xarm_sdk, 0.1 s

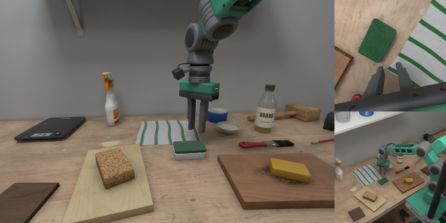R 531 145 943, 0 0 -100, 74 68 0, 28. Camera 47 280 1150, 95 -8 -30, -9 -100 -1
arm.set_servo_cartesian([530.6, 144.7, 943.4, -179.9, -0.2, 132.7])
arm.set_gripper_position(215)

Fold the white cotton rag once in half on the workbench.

arm.set_servo_cartesian([538.0, 135.7, 918.3, -179.9, -0.3, 132.6])
